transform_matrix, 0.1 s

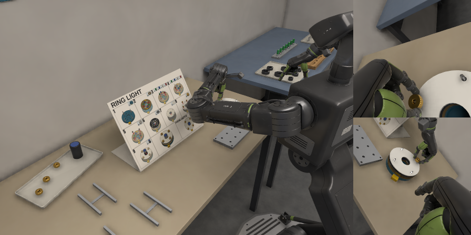R 328 -231 1040, 0 2 -100, 71 71 1, 72, tips 15 -12 123, 15 105 124, 7 44 75, -10 40 67, -21 39 59. L 573 0 908, 0 0 -100, -75 66 0, 9, tips 11 -30 125, 21 -62 126, 7 -45 72, -10 -41 65, -21 -40 58. Base. Camera -369 855 1614, 71 -44 -55, -54 -84 -2
right matrix: -0.707 0.707 -0.003 0.328 0.707 0.707 0.017 -0.231 0.014 0.010 -1.000 1.040; gripper: 0.072; thumb: 0.015 -0.012 0.123; index: 0.015 0.105 0.124; middle: 0.007 0.044 0.075; ring: -0.010 0.040 0.067; little: -0.021 0.039 0.059
left matrix: -0.658 -0.753 0.003 0.573 -0.753 0.658 -0.003 0.000 0.001 -0.004 -1.000 0.908; gripper: 0.009; thumb: 0.011 -0.030 0.125; index: 0.021 -0.062 0.126; middle: 0.007 -0.045 0.072; ring: -0.010 -0.041 0.065; little: -0.021 -0.040 0.058
base: 0.000 0.000 0.000

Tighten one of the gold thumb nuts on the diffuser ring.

right matrix: -0.707 0.707 -0.002 0.328 0.707 0.707 0.017 -0.231 0.013 0.010 -1.000 1.040; thumb: 0.016 -0.012 0.123; index: 0.015 0.106 0.124
left matrix: -0.659 -0.752 0.004 0.573 -0.752 0.659 -0.003 0.000 0.000 -0.005 -1.000 0.908; gripper: 0.000; thumb: 0.008 -0.031 0.125; index: 0.024 -0.061 0.126; middle: 0.007 -0.045 0.071; little: -0.021 -0.040 0.059
